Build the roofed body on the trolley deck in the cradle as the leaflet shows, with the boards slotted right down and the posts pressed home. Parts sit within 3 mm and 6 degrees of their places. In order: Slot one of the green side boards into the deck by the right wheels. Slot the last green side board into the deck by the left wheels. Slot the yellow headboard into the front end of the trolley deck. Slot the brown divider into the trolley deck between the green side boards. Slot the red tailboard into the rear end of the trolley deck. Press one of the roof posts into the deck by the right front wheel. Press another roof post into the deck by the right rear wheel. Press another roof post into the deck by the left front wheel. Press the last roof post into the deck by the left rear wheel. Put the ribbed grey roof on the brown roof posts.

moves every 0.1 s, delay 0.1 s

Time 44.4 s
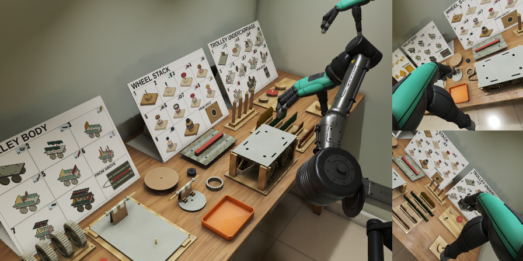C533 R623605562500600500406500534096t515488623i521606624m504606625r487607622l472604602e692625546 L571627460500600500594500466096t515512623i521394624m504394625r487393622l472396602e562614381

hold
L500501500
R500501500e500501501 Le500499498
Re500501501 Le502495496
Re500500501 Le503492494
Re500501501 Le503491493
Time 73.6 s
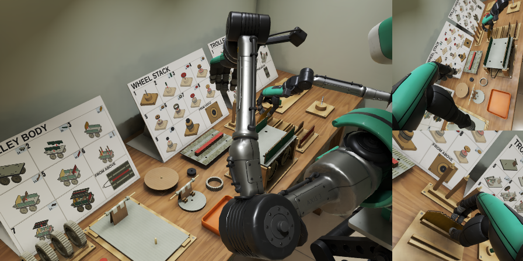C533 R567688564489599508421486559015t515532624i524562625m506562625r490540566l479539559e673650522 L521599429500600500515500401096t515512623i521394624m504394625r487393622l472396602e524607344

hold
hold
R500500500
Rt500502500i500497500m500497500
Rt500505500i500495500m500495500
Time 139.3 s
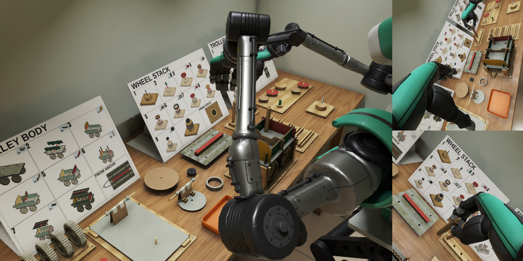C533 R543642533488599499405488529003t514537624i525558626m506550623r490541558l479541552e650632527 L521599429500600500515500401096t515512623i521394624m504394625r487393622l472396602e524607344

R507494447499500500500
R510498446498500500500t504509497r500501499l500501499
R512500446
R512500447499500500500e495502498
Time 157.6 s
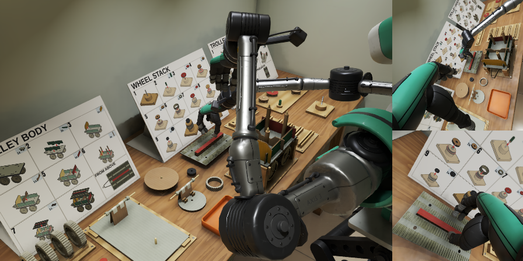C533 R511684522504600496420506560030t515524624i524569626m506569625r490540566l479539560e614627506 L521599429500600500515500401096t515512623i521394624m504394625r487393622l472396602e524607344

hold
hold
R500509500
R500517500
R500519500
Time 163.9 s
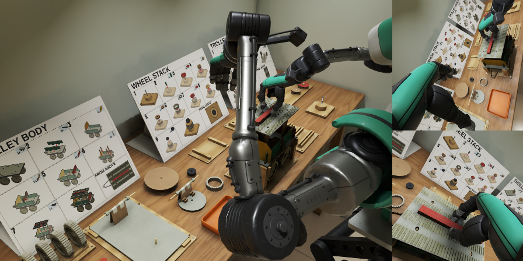C533 R556646498496600498422498563010t515532625i524556626m507557625r490543556l479541552e648613530 L521599429500600500515500401096t515512623i521394624m504394625r487393622l472396602e524608344

R500505500
R500505500
R501504500
R501503500
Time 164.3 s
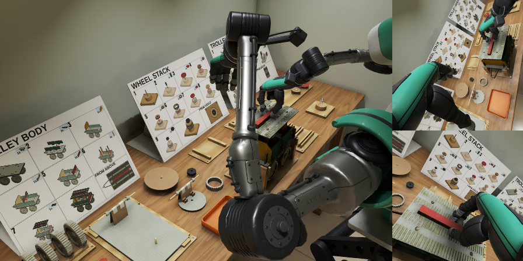C533 R555649498495600498422498563010t515532625i524556626m507557625r490543556l479541552e648614530 L521599429500600500515500401096t515512623i521394624m504394625r487393622l472396602e524608344

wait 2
Rt501506499i499496499m500497499
R500500500t500499500i500499500m500499500
Ri500501500m500501500
R500497499t500499500i500502500m500502500
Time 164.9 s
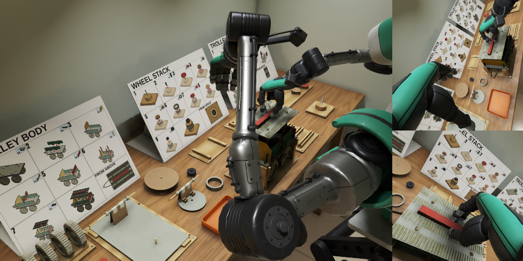C533 R555649498495600498422498563012t515530625i524556627m507557626r490543556l479541552e648614530 L521599429500600500515500401096t515512623i521394624m504394625r487393622l472396602e524608344

R501486499t500499500i500503500m500503500
R503474500t500498500i500503500m500503500
R509467500t500492500i499511499m500509500r500498502l500499502
R517466500t500488500i500515499m500513500r500497504l500499503
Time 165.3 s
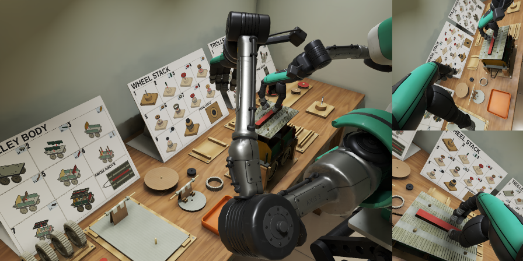C533 R557639498495600498422498563019t515527625i524561626m507562626r490543557l479540553e649610530 L521599429500600500515500401096t515512623i521394624m504394625r487393622l472396602e524608344

R524467501t500484500i500518499m500517500r500498506e517483503
R528468501t500483499i500517499m500517499r500499505
R527471501t500483500i500516500m500517500l500500502
R522476500500500500500t500490500i500511500r500500502
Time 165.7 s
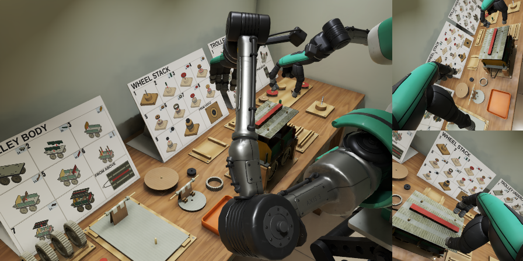C533 R567627498495600499422497563056t515510625i523581625m507581625r490540563l479540555e655605531 L521599429500600500515500401096t515512623i521394624m504394625r487393622l472396602e524608344

R512486500t500497500r500500502l500500502
R504495500r500500502l500500502
Rr500500502
Rl500500502
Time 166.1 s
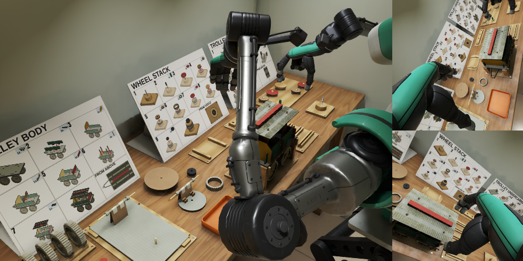C533 R572622498495600499422497563070t515504625i524589626m507589626r490540565l478539558e659603531 L521599429500600500515500401096t515512623i521394624m504394625r487393622l472396602e524608344

hold
Rl501500501
hold
hold
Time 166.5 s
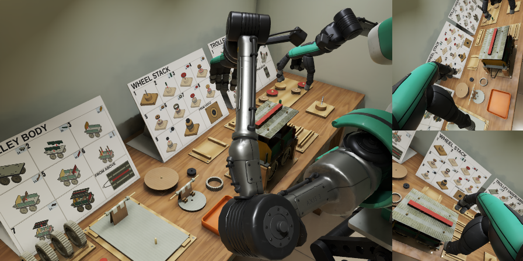C533 R572622499495600498422497563070t515504625i524589626m507589626r490540566l479539559e659603531 L521599429500600500515500401096t515512623i521394624m504394625r487393622l472396602e524608344

hold
hold
hold
hold
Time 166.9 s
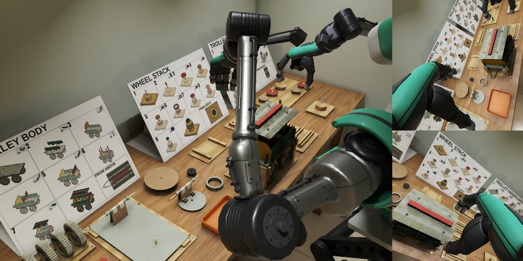C533 R572622499495600498422497563070t515504625i524589626m507589626r490540566l479539559e659603531 L521599429500600500515500401096t515512623i521394624m504394625r487393622l472396602e524608344

done
